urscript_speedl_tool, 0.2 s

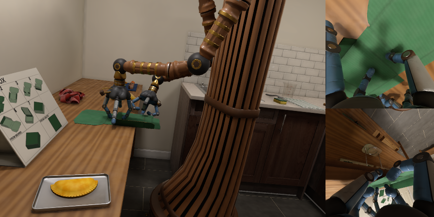R -79 467 1392, -28 79 -55, 5 -56 -83, 15, tips 0 0 178, 34 0 132, 0 34 132, -34 0 132. L -207 436 1250, 0 100 0, -100 0 -6, 54, tips 0 36 180, 145 0 159, 0 -37 180, -146 0 158. Camera 1297, 4 28 96, 99 -13 0

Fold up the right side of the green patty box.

speedl(in_tool([0.002, 0.020, 0.001, 0.00, 0.00, 0.00]), a=5) # right
rq_move(236) # right
set_thumb([0.000, 0.000, 0.000]) # right
set_index([0.000, 0.000, 0.000]) # right
set_middle([0.000, 0.000, 0.000]) # right
set_ring([0.000, 0.000, 0.000]) # right
speedl(in_tool([0.000, 0.000, 0.000, 0.00, 0.00, 0.00]), a=5) # left
rq_move(166) # left
set_thumb([0.000, -0.004, -0.007]) # left
set_index([0.000, 0.000, 0.000]) # left
set_middle([0.000, 0.005, 0.000]) # left
set_ring([0.000, 0.000, 0.000]) # left
